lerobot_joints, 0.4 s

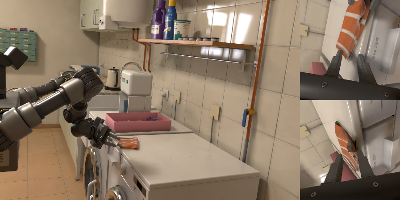R joints 124 -3 -126 123 -66 -51 124, 582 -28 882, 88 21 -42, -43 3 -90, 30. L joints 111 26 -118 127 -37 -59 -112, 593 82 879, 85 -35 -39, -41 1 -91, 31. Torso joints 527. Base. Camera 168 -1402 1375, 38 91 -18, 92 -38 8
{"right_j1.pos": 123.6, "right_j2.pos": -3.3, "right_j3.pos": -126.4, "right_j4.pos": 123.0, "right_j5.pos": -65.9, "right_j6.pos": -51.3, "right_j7.pos": 123.8, "right_grip.pos": 28, "left_j1.pos": 111.1, "left_j2.pos": 26.3, "left_j3.pos": -117.8, "left_j4.pos": 127.3, "left_j5.pos": -37.1, "left_j6.pos": -59.1, "left_j7.pos": -111.6, "left_grip.pos": 28, "t1.pos": 527.2, "forward.pos": 0.0, "left.pos": 0.0, "turn_left.pos": 0.0}

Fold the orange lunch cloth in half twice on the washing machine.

{"right_j1.pos": 124.3, "right_j2.pos": -4.6, "right_j3.pos": -126.6, "right_j4.pos": 123.5, "right_j5.pos": -67.3, "right_j6.pos": -50.1, "right_j7.pos": 123.4, "right_grip.pos": 28, "left_j1.pos": 113.4, "left_j2.pos": 24.1, "left_j3.pos": -118.3, "left_j4.pos": 126.9, "left_j5.pos": -42.2, "left_j6.pos": -56.8, "left_j7.pos": -104.9, "left_grip.pos": 27, "t1.pos": 527.3, "forward.pos": -0.1, "left.pos": 0.0, "turn_left.pos": 0.0}
